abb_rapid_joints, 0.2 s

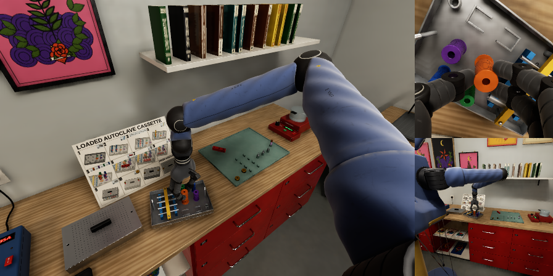R joints 99 39 -114 116 -69 -1 53, 664 -176 77, -1 3 -100, -37 93 3, 19, tips 0 -21 176, 15 20 177, -15 19 178. Torso joints 782. Base. Camera 137 -43 754, 73 -34 -59, -42 -91 0
MoveAbsJ [98.8,39.0,-114.0,115.6,-69.0,-1.2,53.2], vmax, fine, tool0;
g_MoveTo 18.7;
Set_thumb [0.0,-21.4,176.2];
Set_index [15.2,20.1,177.5];
Set_middle [-15.2,19.4,178.0];
Set_torso [782.2];
Set_base [0.0,0.0,0.0];

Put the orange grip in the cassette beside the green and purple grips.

MoveAbsJ [98.3,39.0,-114.1,115.4,-68.7,-1.6,53.0], vmax, fine, tool0;
g_MoveTo 4.2;
Set_thumb [0.0,-11.0,172.7];
Set_index [15.2,12.5,174.8];
Set_middle [-15.2,10.3,175.0];
